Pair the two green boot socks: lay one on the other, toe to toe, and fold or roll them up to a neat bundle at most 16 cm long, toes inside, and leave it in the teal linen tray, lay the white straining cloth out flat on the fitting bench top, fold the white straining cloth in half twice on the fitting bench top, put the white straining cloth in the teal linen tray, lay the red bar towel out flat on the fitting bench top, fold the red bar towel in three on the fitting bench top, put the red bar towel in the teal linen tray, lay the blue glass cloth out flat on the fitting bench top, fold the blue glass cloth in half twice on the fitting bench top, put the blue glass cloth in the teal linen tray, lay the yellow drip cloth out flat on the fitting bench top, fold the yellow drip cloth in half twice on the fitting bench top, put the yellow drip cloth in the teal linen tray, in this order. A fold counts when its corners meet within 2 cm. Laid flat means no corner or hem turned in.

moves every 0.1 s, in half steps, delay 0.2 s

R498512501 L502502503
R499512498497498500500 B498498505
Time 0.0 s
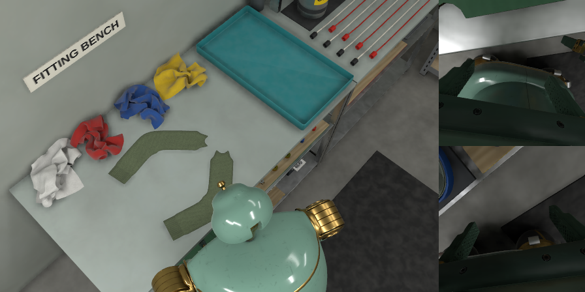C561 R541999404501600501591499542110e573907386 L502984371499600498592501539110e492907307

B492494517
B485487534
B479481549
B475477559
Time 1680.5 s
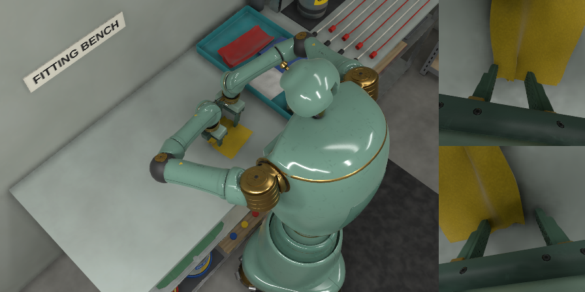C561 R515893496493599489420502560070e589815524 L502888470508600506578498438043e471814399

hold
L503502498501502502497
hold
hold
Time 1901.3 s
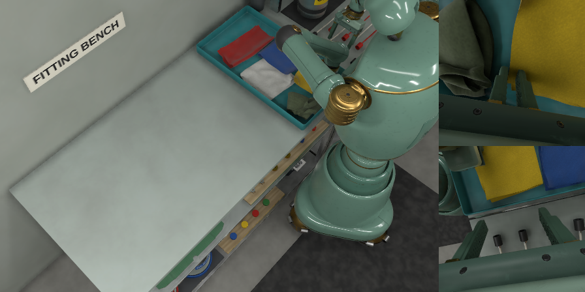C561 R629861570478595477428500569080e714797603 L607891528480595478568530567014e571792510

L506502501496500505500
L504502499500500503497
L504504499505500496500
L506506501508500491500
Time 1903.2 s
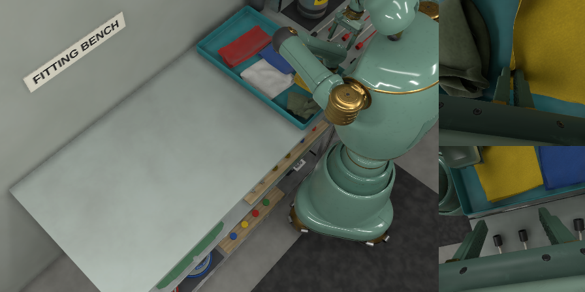C561 R629861570478595477428500569080e714797603 L607891528485597482569523568006e568793508

L506502498513500488500
L506502498513500488500
L505502496512500489500
L505504496510500493500
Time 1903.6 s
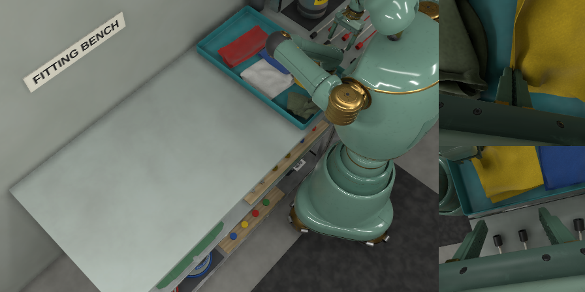C561 R629861570478595477428500569080e714797603 L607892529493599491571511570003e563794505

hold
hold
hold
L505500496500500500497
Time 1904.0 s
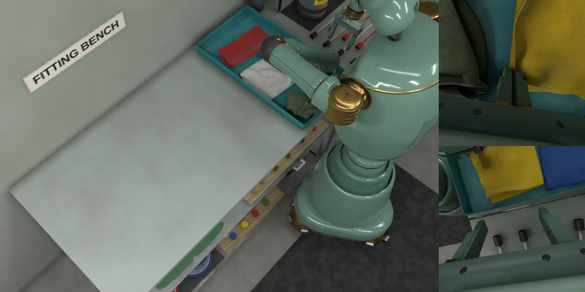C561 R629861570478595477428500569080e714797603 L607892529498600496571504570003e559796501

hold
hold
hold
hold
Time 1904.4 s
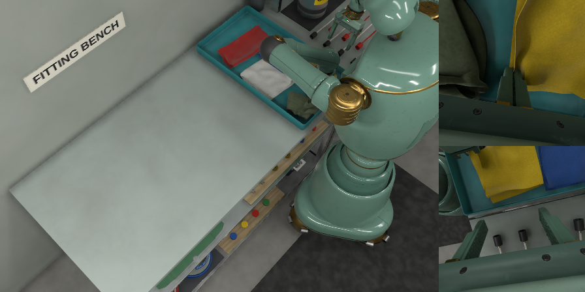C561 R629861570478595477428500569080e714797603 L607892529498600497571504570001e558796501

L505502496498500501508
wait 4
L504496495
L504492495
L504490495
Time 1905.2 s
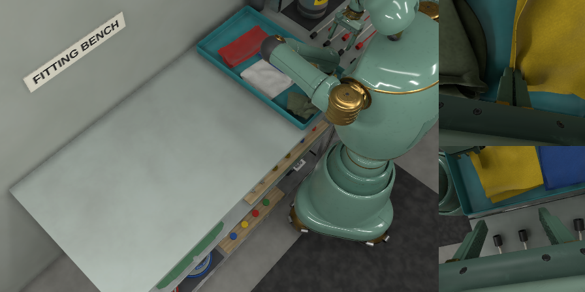C561 R629861570478595477428500569080e714797603 L607892529498600496571504570002e559796501

L504490492
L504490492
L505490494
L507490492
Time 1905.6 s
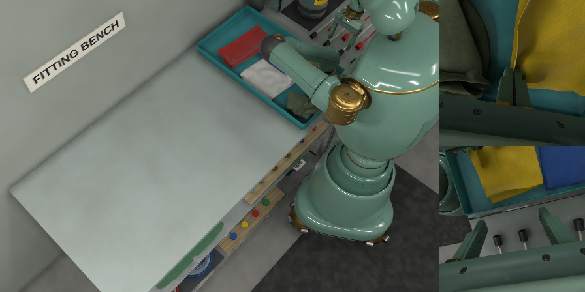C561 R629861570478595477428500569080e714797603 L607890528498600496571504570002e558794501

L507492492
L506496495
hold
hold
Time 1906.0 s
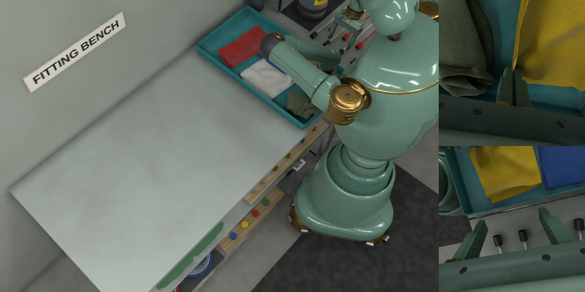C561 R629861570478595477428500569080e714797603 L607887527498600496571504570002e558792501

L505500496
hold
L505502496502500499500
L504504492506500495500
L504506489510502493500
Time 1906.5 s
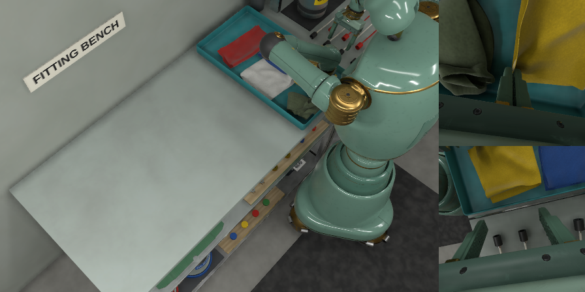C561 R629861570478595477428500569080e714797603 L607887527498600496571504570002e558791501

L503506490510502493500
L503506490508500491500
L506508491507500492500
L506508491506500495500
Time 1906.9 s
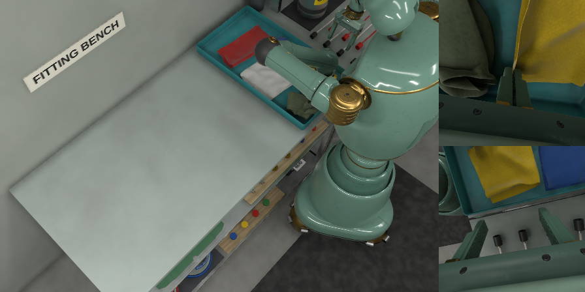C561 R629861570478595477428500569080e714797603 L607888526504600502571495570002e553794497

L504508492506500495500
L504510492505498496500
L504510492
L505508494500500500500
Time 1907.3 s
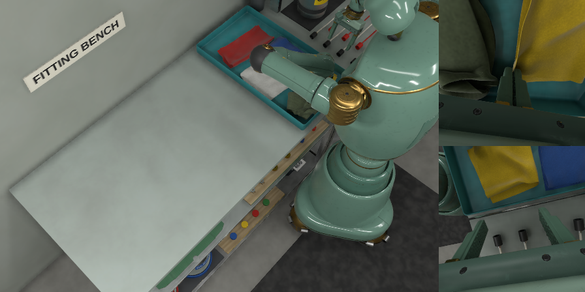C561 R629861570478595477428500569080e714797603 L607889525509599508571488569002e549797492

L506508495
hold
L504506495
L504504495
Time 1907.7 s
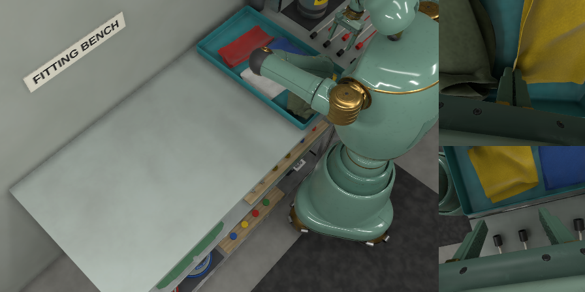C561 R629861570478595477428500569080e714797603 L607890525510599508571487569002e548799491

hold
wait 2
L505498496500500500500
L505492496502498499500
L505492496503498498500
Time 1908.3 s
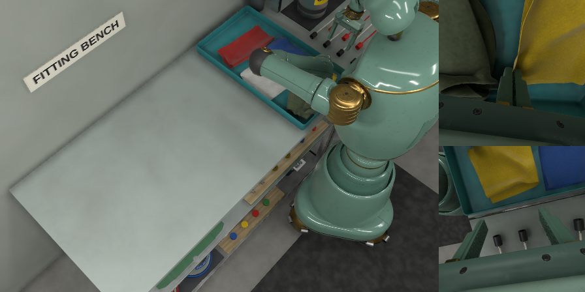C561 R629861570478595477428500569080e714797603 L607891525510599508571487569002e548799491

L505494496502498496500
L508494497502498496500
L508494497503500498500
L508498497506500495500
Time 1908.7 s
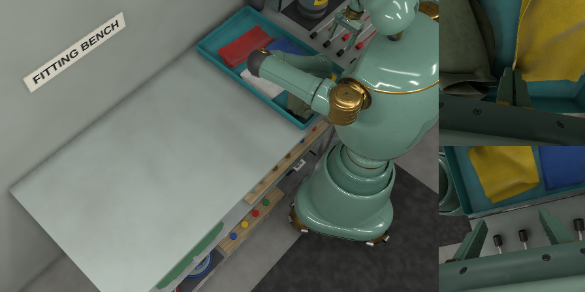C561 R629861570478595477428500569080e714797603 L607888526513599511570483569002e547799489

L509502498507498492500
L507504500508498491500
L506504498508500491500
hold
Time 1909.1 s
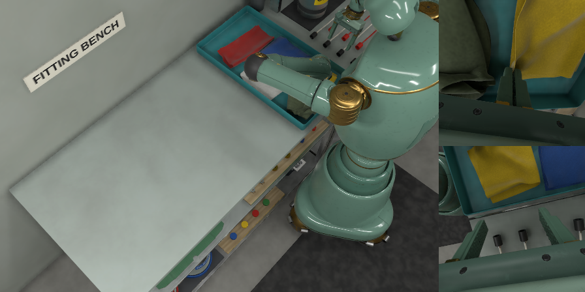C561 R629861570478595477428500569080e714797603 L608887527518597516569476568002e545800486

hold
hold
L507504492
hold
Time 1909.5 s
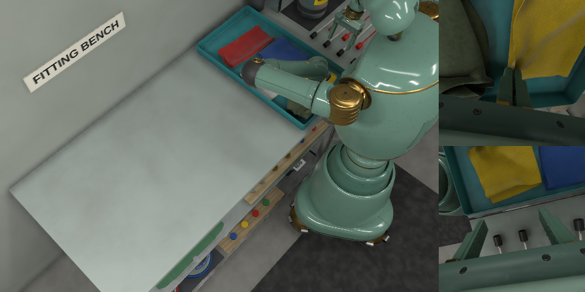C561 R629861570478595477428500569080e714797603 L607887527521596519568471567002e542803482

L508506494502500499500
L511508494504500495500
L511510494504500495500
L509510496505500494500
L511510494
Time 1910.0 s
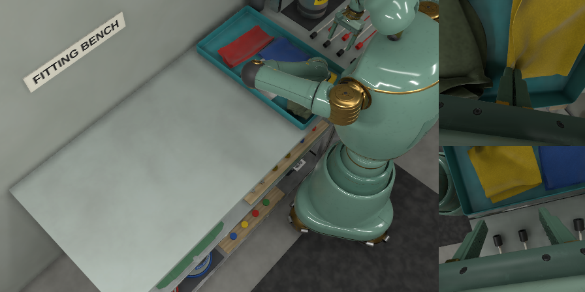C561 R629861570478595477428500569080e714797603 L608888527523595521568469566002e542805481

L509510496502500499500
L509510496
L508510494
hold
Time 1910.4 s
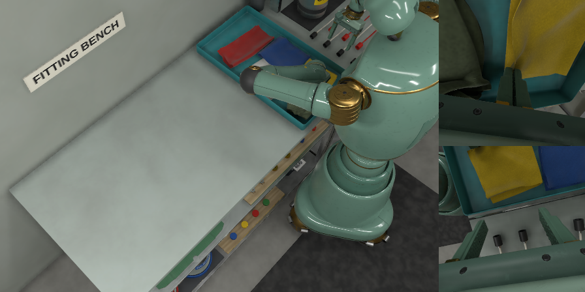C561 R629861570478595477428500569080e714797603 L609889528527593525566464566002e541808478

hold
hold
L505502494493502508500
L504498492487502512500
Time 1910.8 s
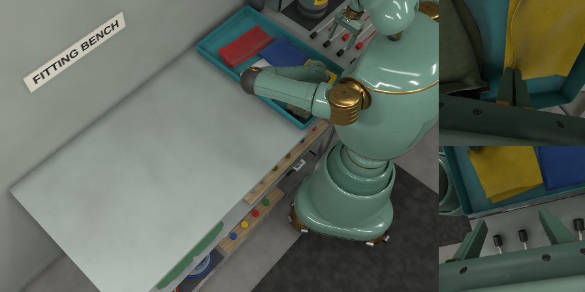C561 R629861570478595477428500569080e714797603 L609890528527593525566464566002e541809478

L504498492484500515500
L504498492484498515500
L504498492486500515500
L504496495486500515500
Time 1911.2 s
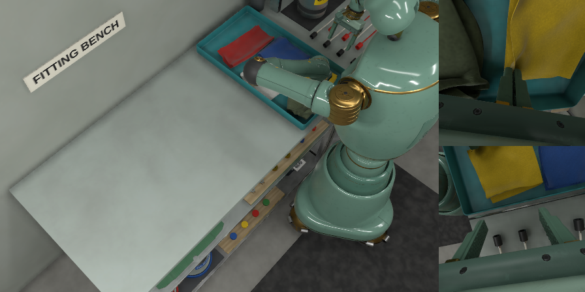C561 R629861570478595477428500569080e714797603 L609889528519597517569474568002e544804484

L504498495485500516500
L504498495482500519500
L505500496480500520500
L506498495479500518500
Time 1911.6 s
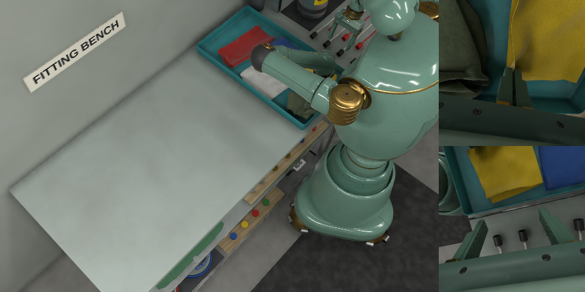C561 R629861570478595477428500569080e714797603 L608887528508599507571489569002e550797493

L504498495482500519500
L504500495482500519500
L505500496482500519500
L504500499482500519500
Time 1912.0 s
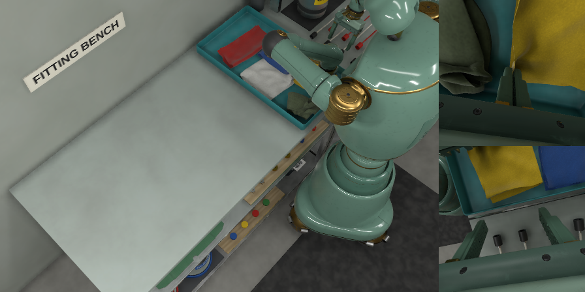C561 R629861570478595477428500569080e714797603 L608887528494600493571509570002e560791502

L503498498482500519500e520524513
L505498496483500518500e510536507
L505500496490500510500
hold
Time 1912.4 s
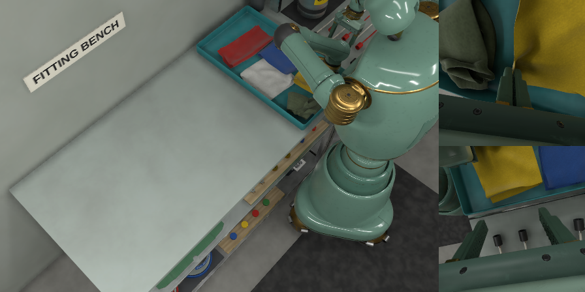C561 R629861570478595477428500569080e714797603 L608886527481596479569528567002e570789509

hold
hold
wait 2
L507500500
hold
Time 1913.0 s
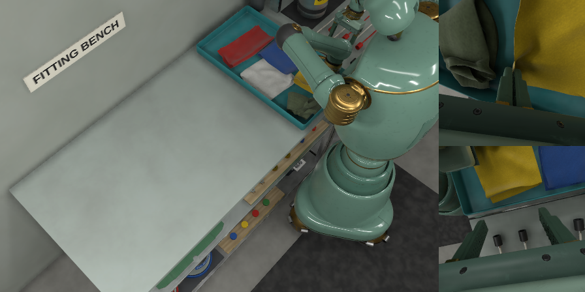C561 R629861570478595477428500569080e714797603 L608886527479595476568532566002e572791510

hold
hold
L504504499500500503500e483530490
L506506498496500505500
L507508500495500504500e487542492
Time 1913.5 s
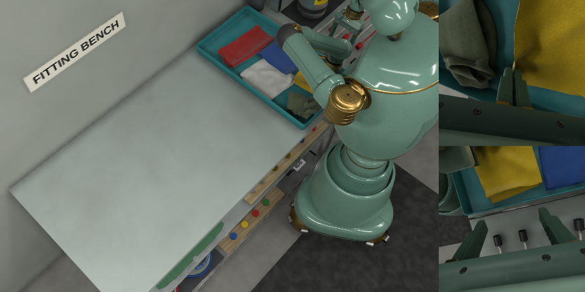C561 R629861570478595477428500569080e714797603 L608886527479595476568532566002e572791510

L508510501497500502500
L507510502e483544488
L508506501e481542484
L508506501
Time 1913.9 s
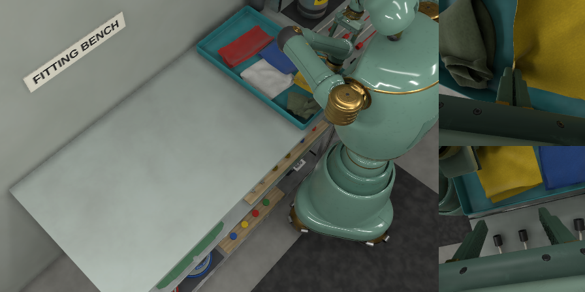C561 R629861570478595477428500569080e714797603 L609888528476593473567536565002e573795511

L508506504e482538486
L510506503503500498500
L507504500506500495500
L507504500508500494500
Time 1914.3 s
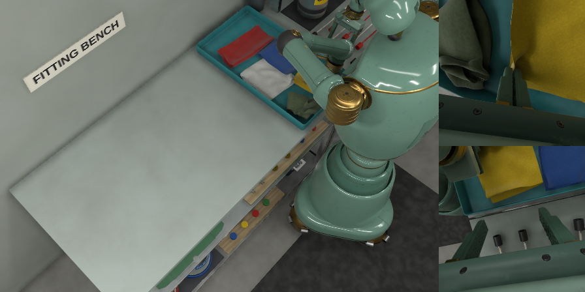C561 R629861570478595477428500569080e714797603 L609889529476593473567536565002e573799510

L506504501506500495500
L506502501505500496500
hold
hold
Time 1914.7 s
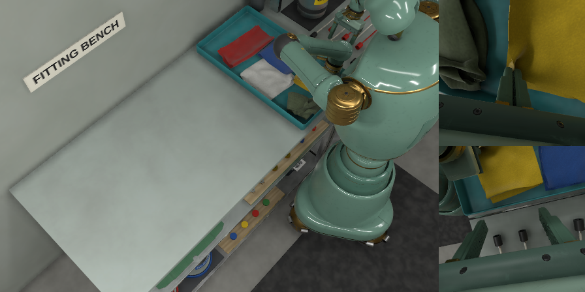C561 R629861570478595477428500569080e714797603 L610890529480595477568530567002e570801508

L503498498502500499514
L503498498503500498507
L503498498503500498500
L502498496502500496500
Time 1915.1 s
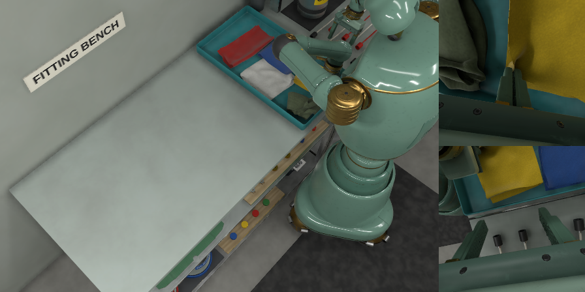C561 R629861570478595477428500569080e714797603 L610890529481596479568529567013e569801508

L502498496502500496505
L504498495505500496511
L504496495506500495500
L502494496508500494506
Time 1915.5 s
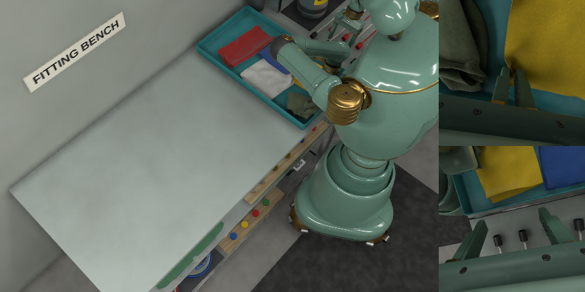C561 R629861570478595477428500569080e714797603 L609890529484597480569525568012e566801506

L499494496508500491500
L499494496508500491507
L500492497508500494500
L502490499506500495507
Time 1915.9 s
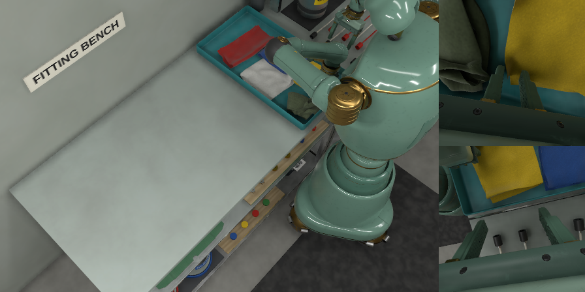C561 R629861570478595477428500569080e714797603 L609888528489598486570518569024e562801503

L501488502505500496500
L501488502505500496507
L503486500506500495500
L504488499505500494500
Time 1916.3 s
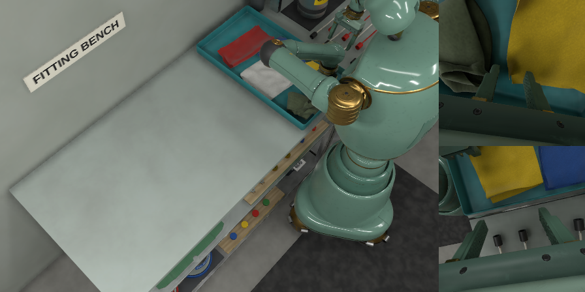C561 R629861570478595477428500569080e714797603 L608886528493599490571512570038e558800500

L504492499
hold
hold
hold
